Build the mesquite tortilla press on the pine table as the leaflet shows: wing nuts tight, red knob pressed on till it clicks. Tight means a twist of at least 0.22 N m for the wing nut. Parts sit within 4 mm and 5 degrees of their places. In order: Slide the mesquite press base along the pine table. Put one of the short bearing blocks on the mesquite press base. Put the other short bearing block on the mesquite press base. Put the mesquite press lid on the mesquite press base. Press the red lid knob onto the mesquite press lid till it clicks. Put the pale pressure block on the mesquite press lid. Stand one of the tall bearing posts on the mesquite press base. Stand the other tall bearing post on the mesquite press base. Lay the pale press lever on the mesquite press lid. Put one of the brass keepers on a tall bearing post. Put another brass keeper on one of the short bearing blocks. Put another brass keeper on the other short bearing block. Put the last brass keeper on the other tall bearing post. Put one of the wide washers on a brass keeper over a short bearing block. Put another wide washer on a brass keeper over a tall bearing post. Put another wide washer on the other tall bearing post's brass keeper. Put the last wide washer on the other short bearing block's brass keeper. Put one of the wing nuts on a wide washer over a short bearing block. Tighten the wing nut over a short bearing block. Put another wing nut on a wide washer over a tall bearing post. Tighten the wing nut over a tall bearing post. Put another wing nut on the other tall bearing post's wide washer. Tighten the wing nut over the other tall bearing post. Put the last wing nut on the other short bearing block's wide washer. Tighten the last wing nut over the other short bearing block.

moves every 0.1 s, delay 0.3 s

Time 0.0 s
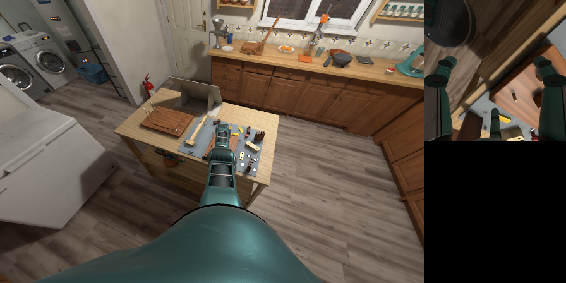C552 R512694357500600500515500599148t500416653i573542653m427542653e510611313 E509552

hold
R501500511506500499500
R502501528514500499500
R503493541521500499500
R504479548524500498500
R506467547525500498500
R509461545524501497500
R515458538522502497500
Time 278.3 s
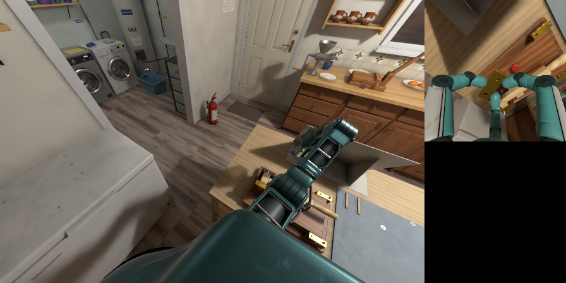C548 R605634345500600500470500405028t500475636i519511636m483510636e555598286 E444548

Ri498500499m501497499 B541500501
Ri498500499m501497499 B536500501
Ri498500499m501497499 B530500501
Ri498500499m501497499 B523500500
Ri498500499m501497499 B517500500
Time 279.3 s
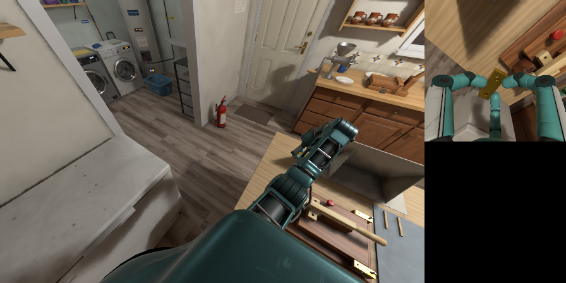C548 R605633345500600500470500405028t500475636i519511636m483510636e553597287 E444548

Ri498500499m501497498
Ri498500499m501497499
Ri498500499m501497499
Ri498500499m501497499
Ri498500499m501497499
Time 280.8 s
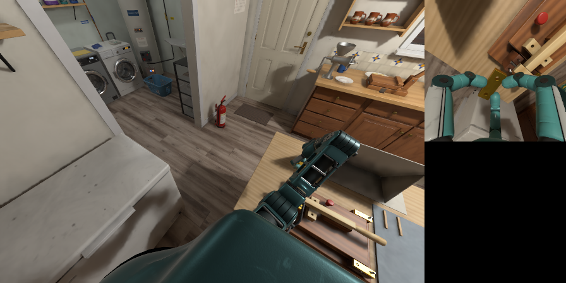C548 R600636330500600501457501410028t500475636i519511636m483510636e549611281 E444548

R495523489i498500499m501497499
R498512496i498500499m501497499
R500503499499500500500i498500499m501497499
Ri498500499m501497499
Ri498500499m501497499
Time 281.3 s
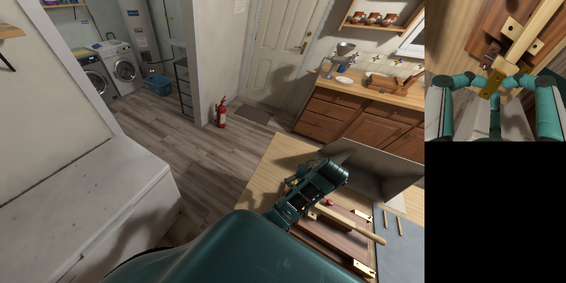C548 R594648315500600500446500416028t500475636i519511636m483510636e541627270 E444548

R505499501i498500499m501497499
R515500502i498500499m501497499
R521503503i498500499m501497499
R520507503i498500499m501497499
R514509502i498500499m501497499
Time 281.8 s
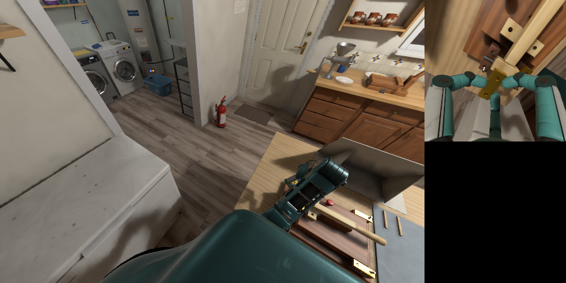C548 R596648316500600500446500416028t500475636i519511636m483510636e541627270 E444548

R506508501i498500499m501497499
R501507500i498500499m501497498
R499508499i498500499m501497498
R499506499i498500499m501497498
Ri498500499m501497499
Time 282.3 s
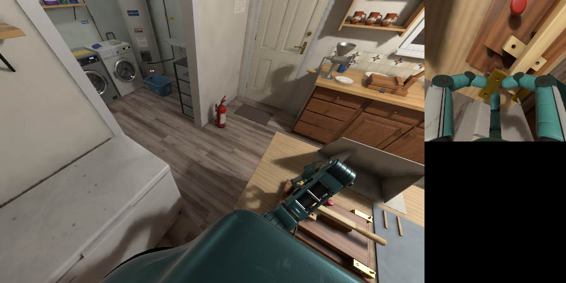C548 R603652317500600500446499416028t500475636i519511636m483510636e544624270 E444548

Ri498500499m501497499
Ri498500499m501497499
Ri498500499m501497499
R500502500i498500499m501497499
R500506501i498500499m501497499
R500507501i498500499m501497499
R500506500i498500499m501497499
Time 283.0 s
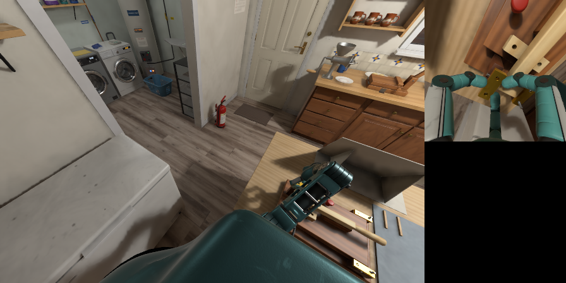C548 R603654317500600500446500416028t500475636i519511636m483510636e544625270 E444548

R500503500i498500499m501497499
Ri498500499m501497499
R500500500i498500499m501497499
Ri498500499m501497499
Ri498500499m501497499
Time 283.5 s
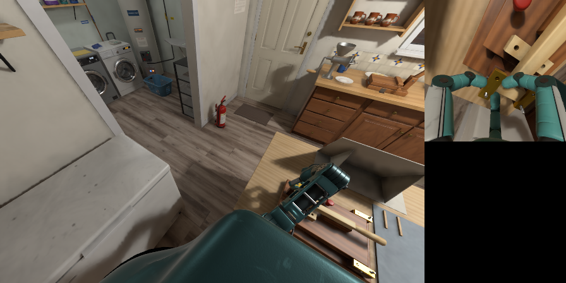C548 R603657317500600500446500416028t500475636i519511636m483510636e543625269 E444548

Rt500502499i499500499m501499499
Rt500499500i501500500m499500500
hold
Rt500498500i502501500m498501500
Rt500498500i502501500m498501500
Rt500496500i505503500m494504500
Rt500498500
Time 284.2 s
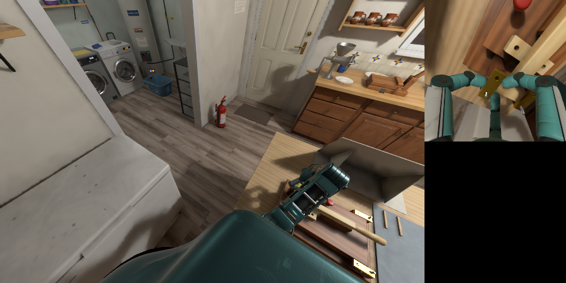C548 R603657317500600500446500416029t500474637i519511636m482510636e543625269 E444548

hold
hold
hold
hold
hold
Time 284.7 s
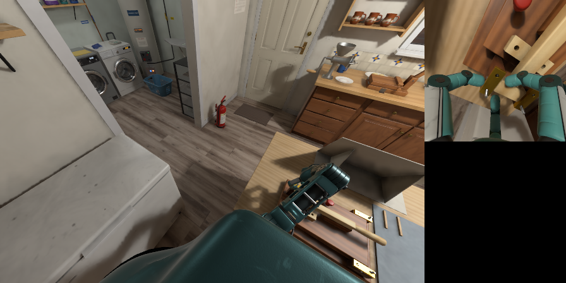C548 R603657317500600500446500416040t500471636i524514636m476514636e543625269 E444548

R500497500
R500492500
R500484500
R500477500
R500472500
R500469500
R499477500
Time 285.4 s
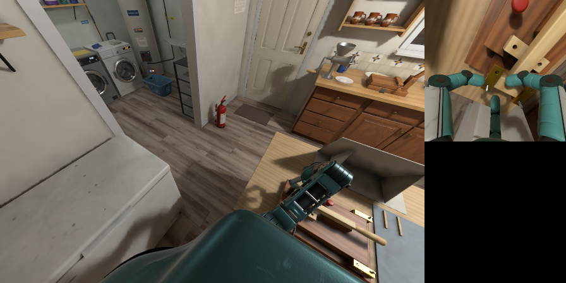C548 R603652317500600500446500416040t500471636i525514636m476514636e544624270 E444548

R500489500
hold
R500499499
hold
hold
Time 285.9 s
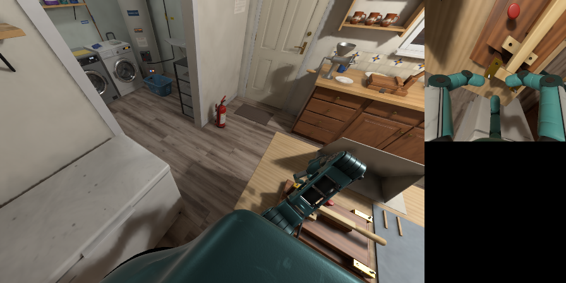C548 R603642317500600500446500416040t500471636i525514636m476514636e547620272 E444548

B498500500
B492500500
B484500500
B476500499
B468500499
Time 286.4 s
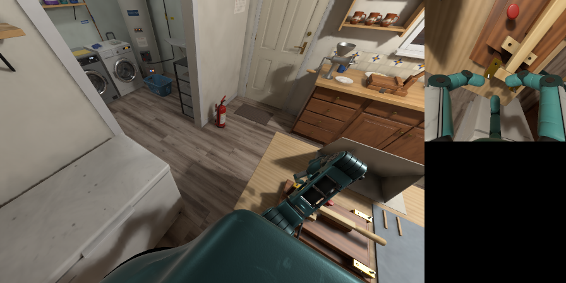C548 R603642317500600500446500416040t500471636i525514636m476514636e547620272 E444548

B460500499
B453500499
B448500499
R501500500 B442500499
B437500499
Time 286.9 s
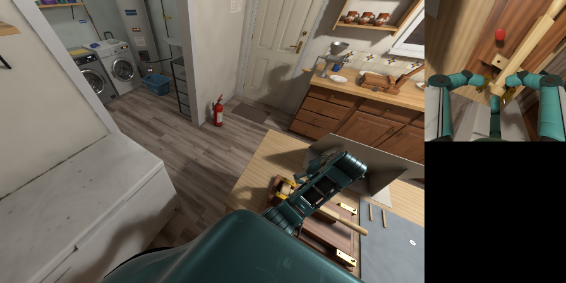C548 R603642317500600500446500416040t500471636i525514636m476514636e546620273 E444548

B433500499
B430500498
B427500498
B425500498
B425500499
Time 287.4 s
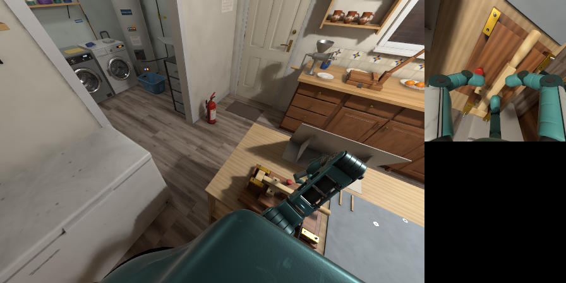C548 R603642317500600500446500416040t500471636i525514636m476514636e544620274 E444548

B425500499
B427500499
B429500498
B432500498
B436500498
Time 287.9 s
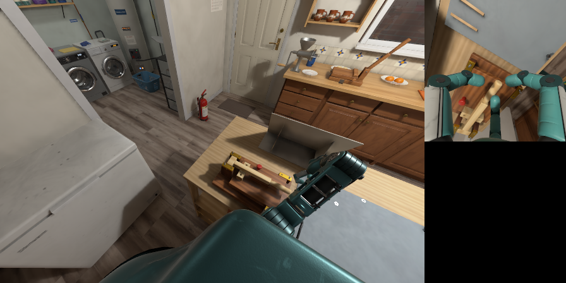C548 R603642317500600500446500416040t500471636i525514636m476514636e544620274 E444548

B441500499
B446500499
B452500499
B459500499
B467500500
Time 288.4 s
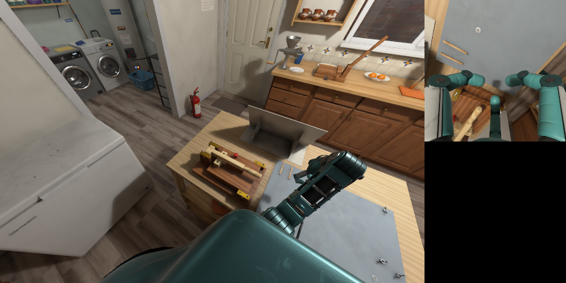C548 R603642317500600500446500416040t500471636i525514636m476514636e544620274 E444548

B474500500
B482500500
B490500500
B497500497
B500500487
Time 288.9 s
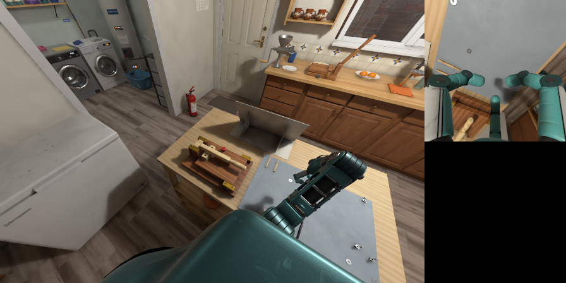C548 R603642317500600500446500416040t500471636i525514636m476514636e546620273 E444548

B501500472
R500500499500501500500 B500500456
R502500498 B500500443
B500500434
B500500428
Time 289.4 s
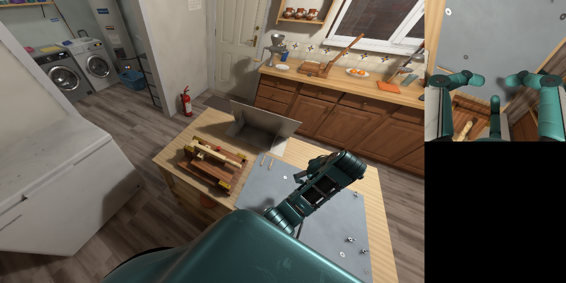C548 R603642317500600500446500416040t500471636i525514636m476514636e547620272 E444548

R500500499 B500500424
B500500424
B500500427
R500500500 B500500434
B500500444
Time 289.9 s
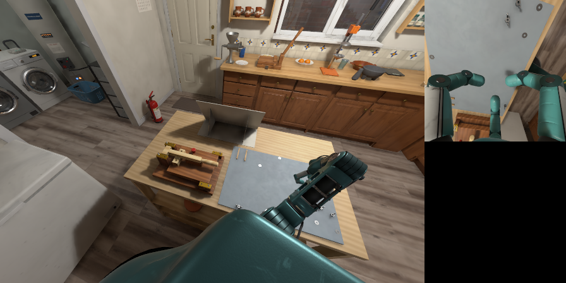C548 R604642316500600500445500416040t500471636i525514636m476514636e546620273 E444548

R499500501 B500500457
R498499501 B500500471
B500500486
R498500501
hold
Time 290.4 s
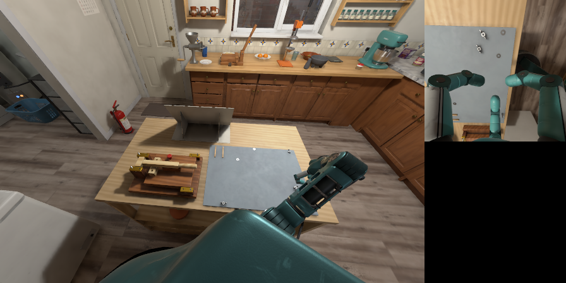C548 R603642317500600500445500416040t500471636i525514636m476514636e547620272 E444548

hold
hold
hold
R500515499t500506500i497498500m503498500
R501531499500499500500t500507500i496498500m504498500
R502547497500498500500
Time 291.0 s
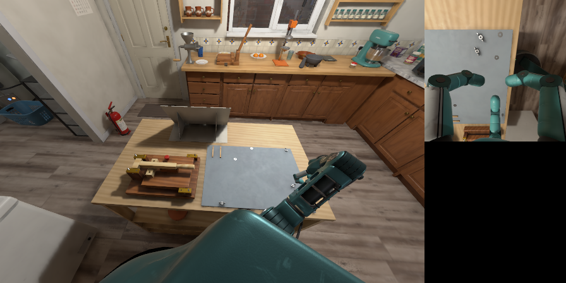C548 R603642317500600500445500416040t500471636i525514636m476514636e547620272 E444548

R503551497t500503500i496498500m504498500
R502548496500498500500t500503498i494497497m506497497
R501538498t500499500i499499500m501499500
R500522499t500502498i496497498m504498498
Rt500508496i489494494m511494494
